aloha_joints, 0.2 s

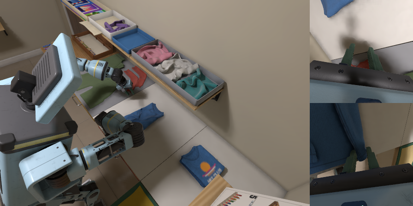R joints 109 8 -117 108 74 -101 -89, 375 -111 789, 14 -55 -82, 20 -80 57, 26. L joints 113 31 -105 77 83 -53 -80, 657 173 847, 34 -17 -93, -70 61 -37, 34. Torso joints 416. Base. Camera 164 -658 1831, 44 49 -75, 77 -64 3
[1.971, 0.545, -1.831, 1.342, 1.442, -0.920, -1.397, 0.31, 1.895, 0.137, -2.042, 1.878, 1.293, -1.759, -1.559, 0.24, 0.416, 0.000, 0.000, 0.000]

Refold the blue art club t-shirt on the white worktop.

[1.971, 0.544, -1.831, 1.342, 1.442, -0.920, -1.397, 0.31, 1.890, 0.132, -2.044, 1.873, 1.291, -1.758, -1.557, 0.15, 0.416, 0.000, 0.000, 0.000]
